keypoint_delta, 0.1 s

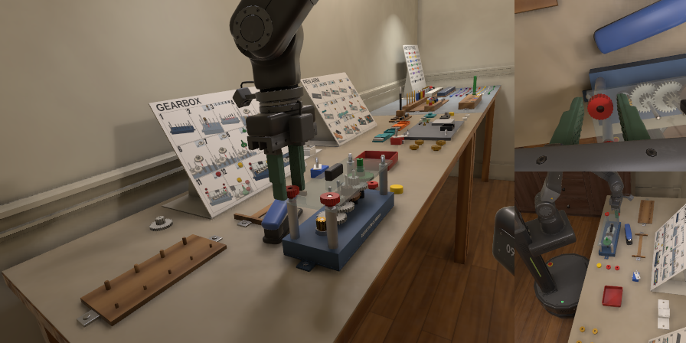R 30 169 476, 0 100 0, 68 0 73, 36. Base. Camera 287, -3 28 96, 99 12 0

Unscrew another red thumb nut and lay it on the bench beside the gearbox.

R500500500489499515511499486 B500500500
